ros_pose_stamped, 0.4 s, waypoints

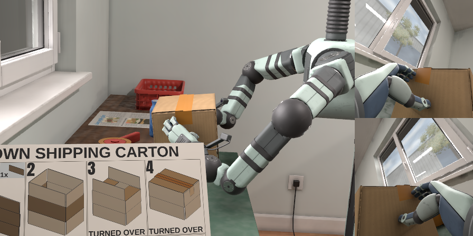R 500 -57 922, -3 100 1, 86 2 51, 57, tips 11 4 105, 18 72 105, 3 74 106, -11 76 102. L 482 233 923, 7 -100 1, -85 -7 -52, 64, tips 11 1 104, 18 -76 105, 3 -75 105, -10 -76 102. Base. Camera 313 1687 1274, 13 -97 -22, -99 -14 4
right_pose: {position: {x: 0.5003, y: -0.0569, z: 0.9218}, orientation: {x: -0.338, y: -0.616, z: -0.614, w: 0.359}}
right_gripper: {position: 0.0570}
right_thumb: {thumb_x: 0.0113, thumb_y: 0.0037, thumb_z: 0.1047}
right_index: {index_x: 0.0175, index_y: 0.0722, index_z: 0.1055}
right_middle: {middle_x: 0.0031, middle_y: 0.0744, middle_z: 0.1055}
right_ring: {ring_x: -0.0106, ring_y: 0.0759, ring_z: 0.1021}
left_pose: {position: {x: 0.4820, y: 0.2334, z: 0.9227}, orientation: {x: 0.369, y: -0.601, z: 0.630, w: 0.325}}
left_gripper: {position: 0.0644}
left_thumb: {thumb_x: 0.0109, thumb_y: 0.0015, thumb_z: 0.1039}
left_index: {index_x: 0.0177, index_y: -0.0756, index_z: 0.1054}
left_middle: {middle_x: 0.0032, middle_y: -0.0755, middle_z: 0.1052}
left_ring: {ring_x: -0.0105, ring_y: -0.0762, ring_z: 0.1025}
base: {forward: 0.0000, left: 0.0000, turn_left: 0.000}

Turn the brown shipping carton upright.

right_pose: {position: {x: 0.4955, y: -0.0455, z: 0.9307}, orientation: {x: -0.378, y: -0.591, z: -0.597, w: 0.389}}
right_gripper: {position: 0.0617}
right_thumb: {thumb_x: 0.0133, thumb_y: 0.0006, thumb_z: 0.1044}
right_index: {index_x: 0.0173, index_y: 0.0758, index_z: 0.1055}
right_middle: {middle_x: 0.0031, middle_y: 0.0753, middle_z: 0.1053}
right_ring: {ring_x: -0.0105, ring_y: 0.0761, ring_z: 0.1021}
left_pose: {position: {x: 0.4817, y: 0.2296, z: 0.9315}, orientation: {x: 0.401, y: -0.574, z: 0.615, w: 0.362}}
left_gripper: {position: 0.0500}
left_thumb: {thumb_x: 0.0131, thumb_y: -0.0111, thumb_z: 0.1048}
left_index: {index_x: 0.0177, index_y: -0.0705, index_z: 0.1054}
left_middle: {middle_x: 0.0031, middle_y: -0.0727, middle_z: 0.1049}
left_ring: {ring_x: -0.0105, ring_y: -0.0764, ring_z: 0.1025}
base: {forward: 0.0001, left: 0.0001, turn_left: 0.000}
